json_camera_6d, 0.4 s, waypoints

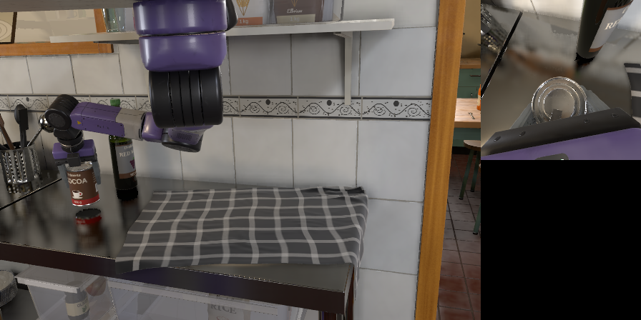R -483 65 1390, -3 74 67, 98 -11 16, 79. Camera 1416, -5 -95 -30
{"arm": {"position": [-0.483, 0.065, 1.390], "rotation": [-0.195, -0.663, 0.723, 0.980, -0.111, 0.163], "gripper": 0.079}}

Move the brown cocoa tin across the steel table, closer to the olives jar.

{"arm": {"position": [-0.485, 0.083, 1.394], "rotation": [-0.195, -0.663, 0.723, 0.980, -0.109, 0.164], "gripper": 0.107}}
